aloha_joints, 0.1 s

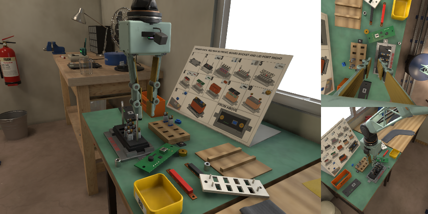R joints 13 48 90 0 42 -103, 866 -194 106, -1 0 -100, -100 0 1, 25. Torso joints 155. Camera 620 -736 325, 46 82 -34, 88 -48 2
[0.227, 0.837, 1.575, -0.002, 0.735, -1.795, 0.14, 0.155]

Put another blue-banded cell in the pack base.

[0.206, 0.892, 1.447, 0.000, 0.799, -1.774, 0.14, 0.155]
